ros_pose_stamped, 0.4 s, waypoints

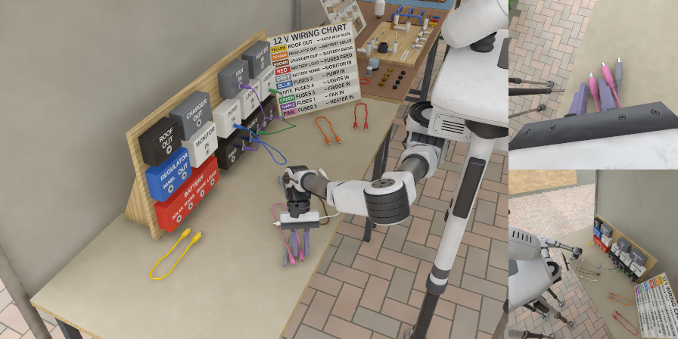R 497 297 19, -27 48 -84, 87 49 0, 21. Base. Camera 145 1166 1051, 39 -69 -61, -88 -46 -4
pose: {position: {x: 0.4968, y: 0.2967, z: 0.0188}, orientation: {x: -0.482, y: -0.828, z: -0.144, w: 0.248}}
gripper: {position: 0.0213}
base: {forward: 0.0000, left: 0.0000, turn_left: 0.000}

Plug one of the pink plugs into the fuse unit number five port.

pose: {position: {x: 0.4969, y: 0.2963, z: 0.0145}, orientation: {x: -0.482, y: -0.828, z: -0.144, w: 0.248}}
